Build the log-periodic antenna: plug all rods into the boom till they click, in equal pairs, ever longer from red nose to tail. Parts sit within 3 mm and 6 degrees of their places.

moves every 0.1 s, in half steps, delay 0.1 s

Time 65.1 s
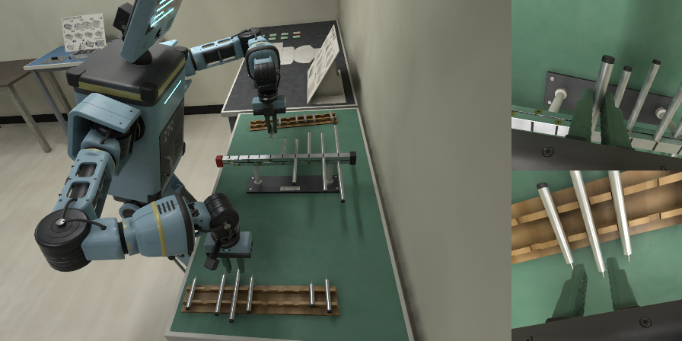C538 R465689383500600500400500509024e394616360 L496660508501600500599499488010e485602585

hold
hold
hold
R500514500 L502528499
R501528502 L502558499
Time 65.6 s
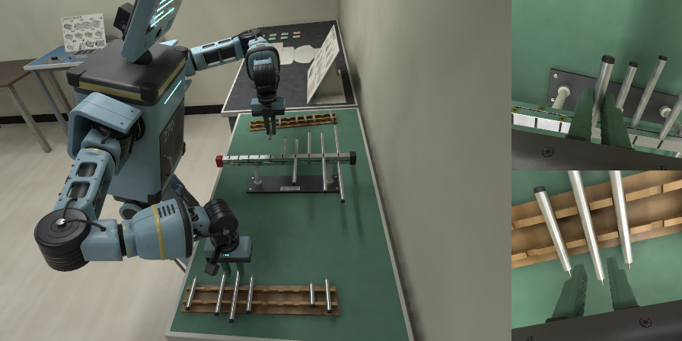C538 R465690383500600500400500508024e393616360 L496660507500600500599500488010e486602584

R501534502 L502572499
R503532501 L501570497
R500528500 L499552496e501522494
R500520500500500500476 L499528496
L500512493
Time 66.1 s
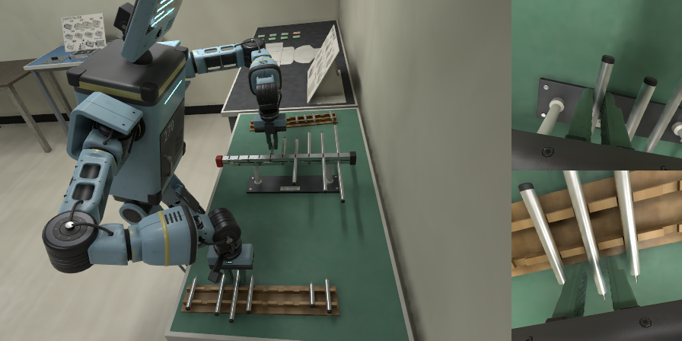C538 R465699383500600500400500508024e395619360 L496677507499600500599501488010e486611583

L497506492
L498500489
L498500487
L499500484
L499500484
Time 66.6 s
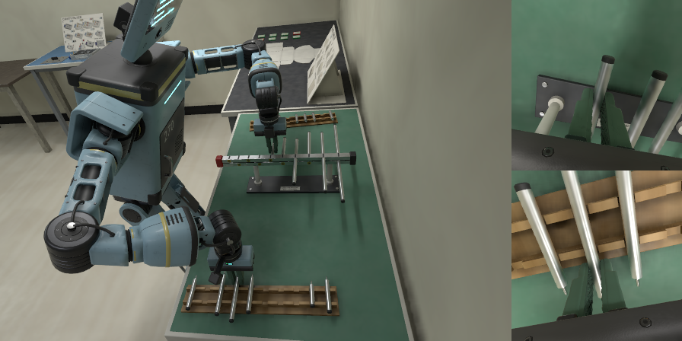C538 R465700383500600500400500508010e396619360 L495678504500600500599500488010e487612580

L499500484
L500500486
L499500491
R500502500
hold
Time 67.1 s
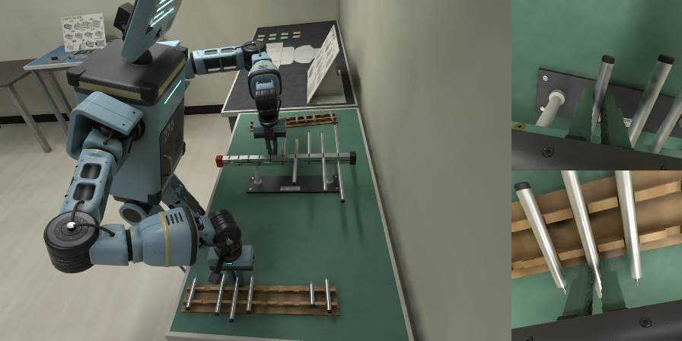C538 R465700383500600500400500508010e396619360 L495678501500600501599500488010e487612577

hold
hold
hold
R501502497 L500502493
hold
hold
hold
L502502499
L502502503
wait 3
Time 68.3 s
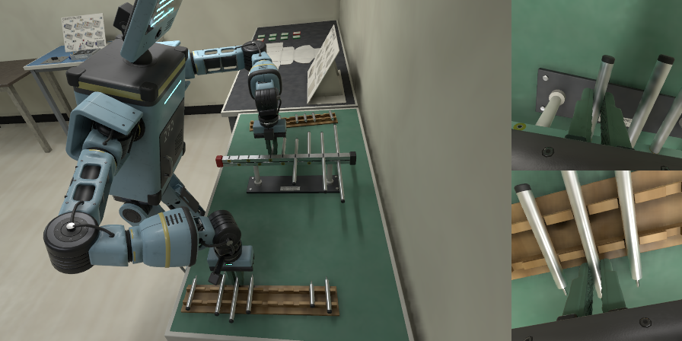C538 R465700383500600500400500508010e395619360 L495678501500600500599500488010e487612577

L502502503499500498514
hold
hold
hold
R500494500 L499490498
R500478500 L499470498
